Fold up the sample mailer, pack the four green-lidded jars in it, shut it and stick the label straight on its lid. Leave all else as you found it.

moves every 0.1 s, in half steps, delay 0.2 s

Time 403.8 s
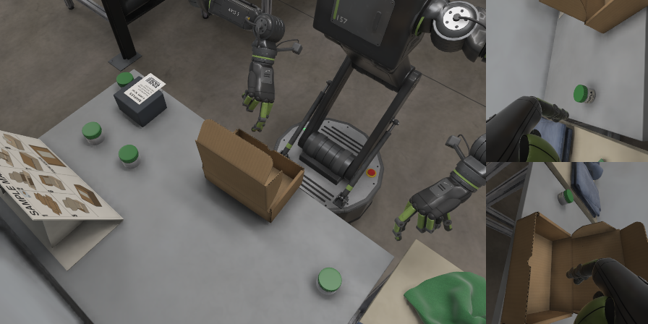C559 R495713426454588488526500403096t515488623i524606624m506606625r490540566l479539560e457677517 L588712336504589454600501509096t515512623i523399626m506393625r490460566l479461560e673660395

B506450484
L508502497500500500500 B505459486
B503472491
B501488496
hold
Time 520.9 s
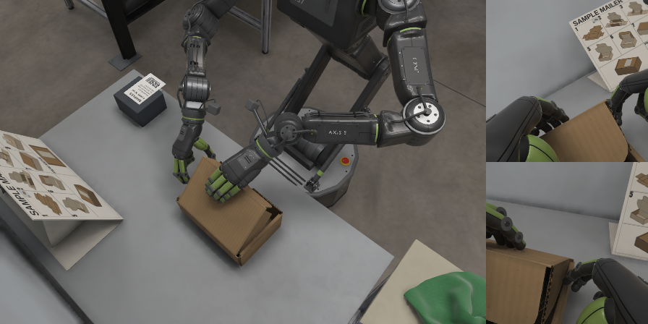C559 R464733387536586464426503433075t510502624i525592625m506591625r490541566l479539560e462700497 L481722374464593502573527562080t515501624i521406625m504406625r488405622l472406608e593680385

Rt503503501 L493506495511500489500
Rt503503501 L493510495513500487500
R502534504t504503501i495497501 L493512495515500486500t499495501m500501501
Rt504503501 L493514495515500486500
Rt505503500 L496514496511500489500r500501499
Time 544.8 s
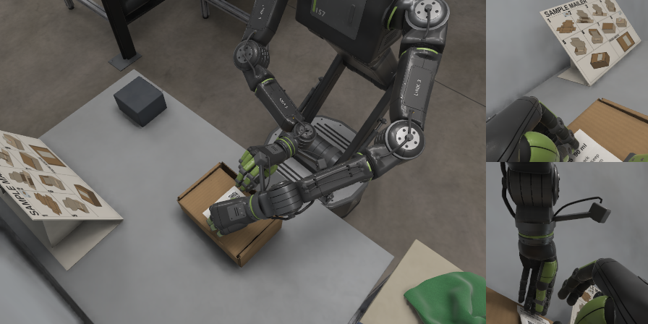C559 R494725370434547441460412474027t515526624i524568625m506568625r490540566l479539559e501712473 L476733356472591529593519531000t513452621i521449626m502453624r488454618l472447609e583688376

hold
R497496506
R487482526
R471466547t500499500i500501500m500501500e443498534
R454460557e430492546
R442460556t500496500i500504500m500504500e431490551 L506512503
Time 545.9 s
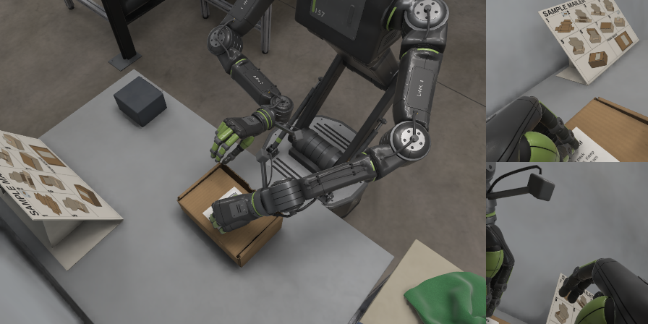C559 R476713389434547441460412474038t515521624i524573625m506574625r490540566l479539559e476709492 L479731359473592530593517531000t513452621i521449626m502453624r488450621l472447609e589686374

R487492511 L505512508
L500514502
L502514504
L513498511
L524482520502502498500e527486491
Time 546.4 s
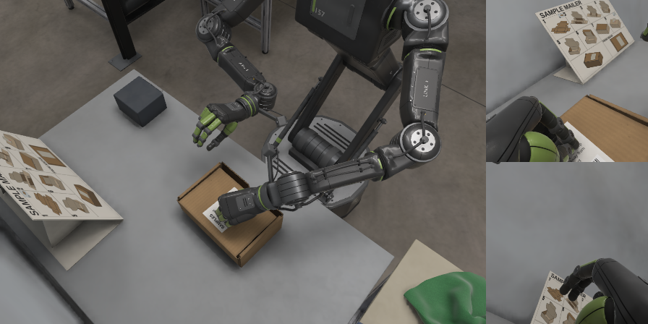C559 R469710394434547441460412474041t515519624i524575625m506575625r490540566l479539559e472707497 L481733362472591530593518531000t513452621i521449626m502453624r488451620l472447609e591688374

L527484525e531486491
L523496526
L512510519
L503512508
L498514504
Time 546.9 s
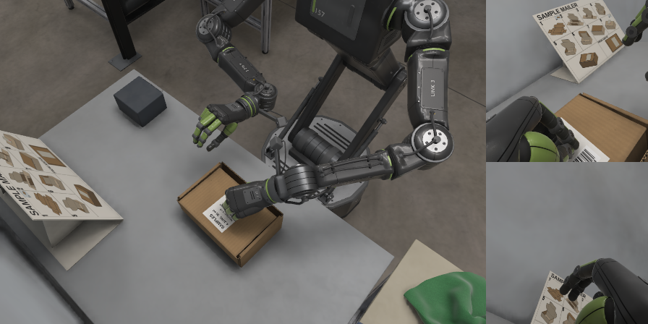C559 R469710394434547441460412474041t515519624i524575625m506575625r490540566l479539559e473707496 L487732367473591530594517531000t513452621i521449626m502453624r487449622l472447609e598686372

L502512504
L513496513
L524480522
L527482525
L523498526
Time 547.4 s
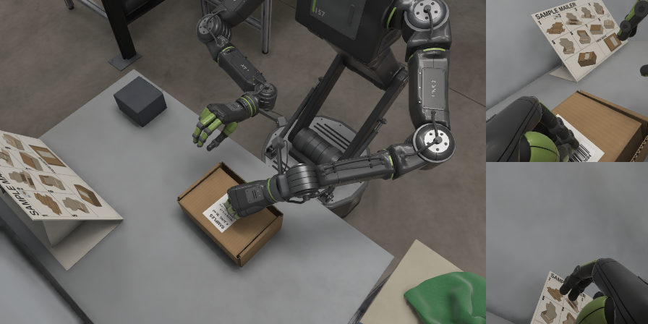C559 R469710394434547441460412474041t515519624i524575625m506575625r490540566l479539559e473707496 L489732369473591530594517531000t513452621i521449626m502453624r487449622l472447609e601686372

L514512519
R498498504 L503514508
L500514502
L500514502
L502514504
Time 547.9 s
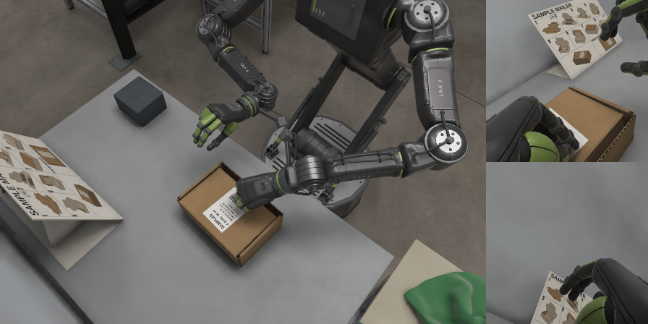C559 R469710394434547441460412474041t515519624i524575625m506575625r490540566l479539559e472707497 L492733372473591530594518531000t513452621i521449626m502453624r488450621l472447609e604686372

L504506502t507472483i498521489m502507496
L508474495t506473484i498520490
L512442481500498500500t507472483i498521489e511470491
L525436453t505481490i498515493m502503498r500497500l500498500
L541454427500498504500t503498499i499503498m501497500r500495500l500495500
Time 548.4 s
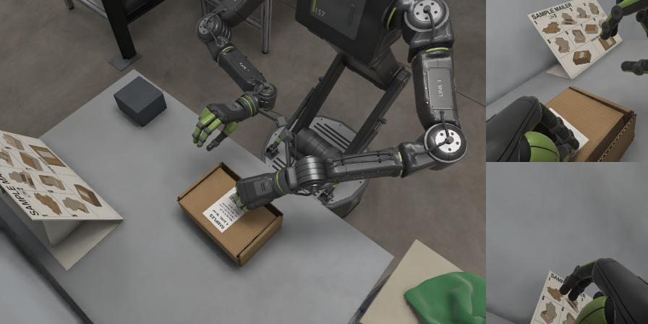C559 R468710394434547441460412474041t515519624i524575625m506575625r490540566l479539559e472707497 L493730371473591530594517531000t513452621i521449626m502453624r488450621l472447609e606683371

L545466413498496504500t502518503i501488501m501484502r500489501l499488500
L545470411498496504500t502512503i503496500m501491502r500494500l500494500
L545470411498498504500t501522503i501486501m500487501r500490500l500490500
L545470413498498504500t500507501i501497499m501496500r500496500l501497500
L545470413498496504500t500515500i500486499m500486500r500490500l500487500e498490498
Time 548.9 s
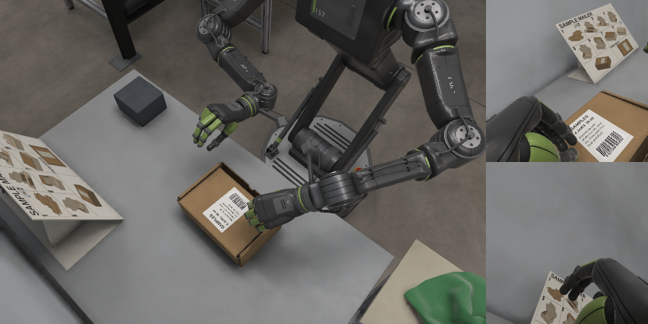C559 R469710394434547441460412474041t515519624i524575625m506575625r490540566l479539559e472707497 L504719349469591529592521533009t515464624i520440626m504441626r487440622l472438609e612681371

L544472419498496504500i500490499m500488500r500489500l501489500e492486497
L525480453m500490500r500489500l500490500
L507494489r500494500
hold
hold
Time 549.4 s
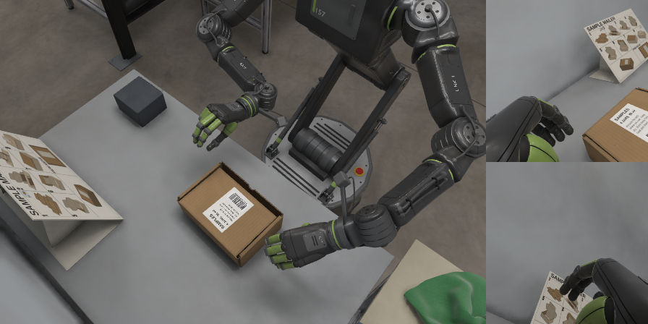C559 R469710394434547441460412474041t515519624i524575625m506575625r490540566l479539559e472707497 L513713330465590527590524535040t515481624i521426625m504426625r487425622l472423610e611679370

hold
hold
hold
hold
hold
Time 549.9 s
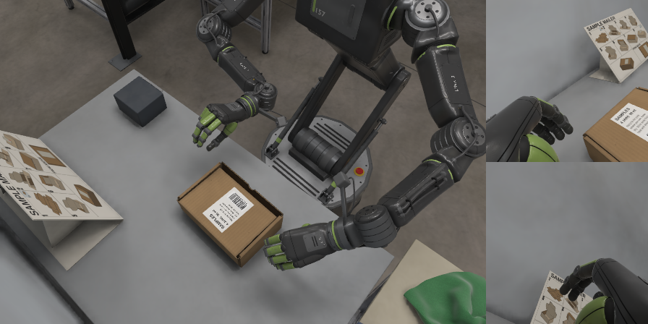C559 R469710394434547441460412474041t515519624i524575625m506575625r490540566l479539559e472707497 L513713330465590527590524535041t515481624i521425625m504425625r487425622l472422610e611679370

hold
hold
hold
hold
hold
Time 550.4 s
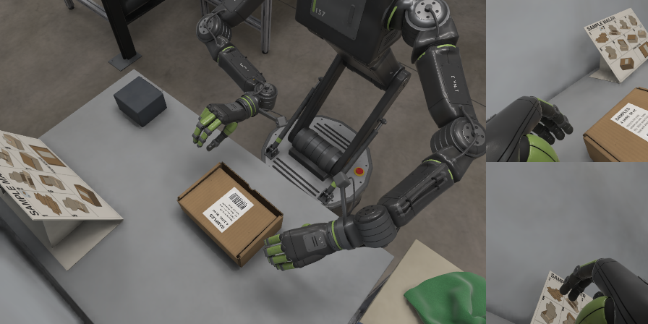C559 R469710394434547441460412474041t515519624i524575625m506575625r490540566l479539559e472707497 L513713330465590527590524535041t515481624i521425625m504425625r487425622l472422610e611679370

done
